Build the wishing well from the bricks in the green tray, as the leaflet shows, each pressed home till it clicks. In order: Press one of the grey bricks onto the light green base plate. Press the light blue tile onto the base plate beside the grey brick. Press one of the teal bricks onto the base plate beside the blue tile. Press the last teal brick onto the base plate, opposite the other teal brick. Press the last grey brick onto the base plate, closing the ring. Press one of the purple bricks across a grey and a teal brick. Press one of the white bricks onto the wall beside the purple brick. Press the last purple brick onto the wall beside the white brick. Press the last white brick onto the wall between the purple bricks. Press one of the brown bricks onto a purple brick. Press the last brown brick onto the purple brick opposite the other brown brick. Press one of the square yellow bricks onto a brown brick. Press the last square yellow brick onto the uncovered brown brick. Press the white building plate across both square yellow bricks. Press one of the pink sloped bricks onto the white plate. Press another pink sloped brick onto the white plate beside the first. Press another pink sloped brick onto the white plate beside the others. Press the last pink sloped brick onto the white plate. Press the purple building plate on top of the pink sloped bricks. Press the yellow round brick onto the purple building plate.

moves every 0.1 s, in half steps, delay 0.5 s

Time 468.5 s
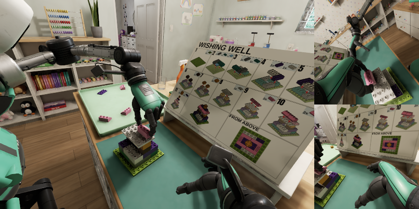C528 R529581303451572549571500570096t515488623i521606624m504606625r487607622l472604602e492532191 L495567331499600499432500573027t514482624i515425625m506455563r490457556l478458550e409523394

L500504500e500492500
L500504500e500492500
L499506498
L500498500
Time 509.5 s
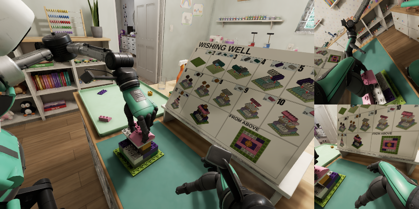C528 R528581303451572550571500570096t515488623i521606624m504606625r487607622l472604602e492533191 L490570326500600497434502575026t515482624i514426625m506455563r490457556l478458551e407520395

L500510500
L500508500
L498504501
L498504501
hold
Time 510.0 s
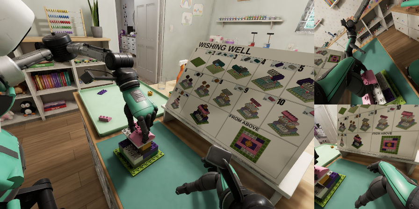C528 R528581303451572550571500570096t515488623i521606624m504606625r487607622l472604602e492533191 L490570326501600498434502575026t515482624i514426625m506455563r490457556l478458551e407520395

hold
L500502500t501480496i503520496
Lt500501500i500501500
L498500501i500499500
L498498501t500501500i500499500
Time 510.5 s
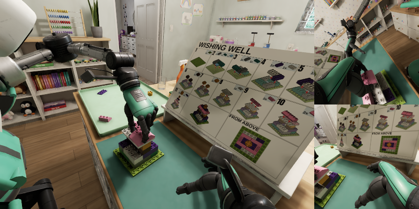C528 R529581303451572550571500570096t515488623i521606624m504606625r487607622l472604602e492533191 L490569326500600498434502575026t515482624i514426625m506455563r490457556l478458551e407520395

L500494500t500501500i500499500
L500488500t500502500i500498500
L500480500t500508500i500492500m500501504r500501504l501502502
L500478500i501492500m500501507l501503503
L499478498t500505500i501495500m500502507r500502507l500502505
L499482498t500501500i501499500m500500506
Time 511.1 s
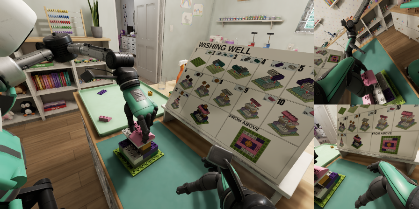C528 R529581303451572550571500570096t515488623i521606624m504606625r487607622l472604602e492533191 L490569326500600497434502575030t515484624i514423625m506455563r490457556l478458551e407520395

L500490500m500500504r500500503l500500503
Lm500499503r500500502
Lt500499500m500500502r500500502l501500502
hold
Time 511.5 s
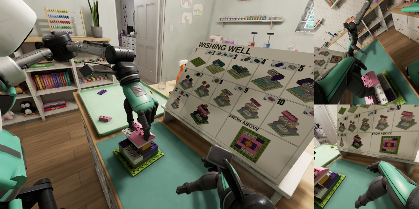C528 R529581303451572550571500570096t515488623i521606624m504606625r487607622l472604602e492533191 L490565326500600497434502575040t514491624i514416625m506456568r490458559l479461553e407519394

Lr500500502l500500502
Lr500501501
L498498501500502500500
L495498504500504500500
L492498509500510500500e494498502
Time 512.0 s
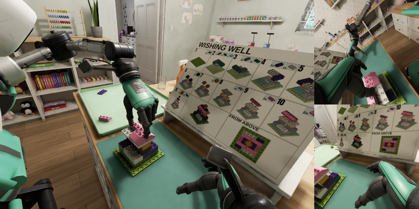C528 R529581303451572550571500570096t515488623i521606624m504606625r487607622l472604602e492533191 L490563326500600497434502575039t515491624i515416625m506457574r490459566l479461559e407518394

L487496513503516500500e494504505
L482494519504524499500e493514508
L477496526503530500500e490522510
L475494530502534499500
L474498528500536500500
L477502528501538502500
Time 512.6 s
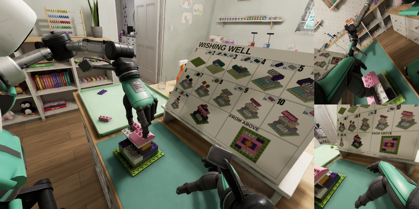C528 R529581303451572550571500570096t515488623i521606624m504606625r487607622l472604602e492533191 L489563327500600498438502578039t515490624i515416625m506457574r490460566l478461559e406519395

L479502529501538502500
L478502527501536502500
L477500528500536500500e501508502
L477500528500536500500
